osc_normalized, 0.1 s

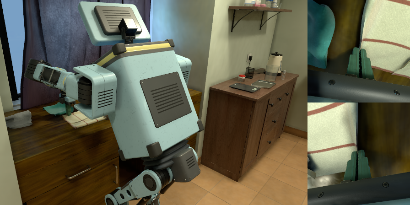R 565 -87 787, 0 0 -100, 100 0 0, 2. L 578 101 787, 0 0 -100, -100 0 0, 2. Base. Camera -731 745 1399, 63 -69 -36, -73 -69 4

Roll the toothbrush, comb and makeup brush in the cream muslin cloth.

[0.025, 0.000, 0.016, 0.000, 0.000, 0.000, 0.94, 0.024, -0.001, 0.016, 0.000, 0.000, 0.000, 0.94, 0.000, 0.000, 0.000]
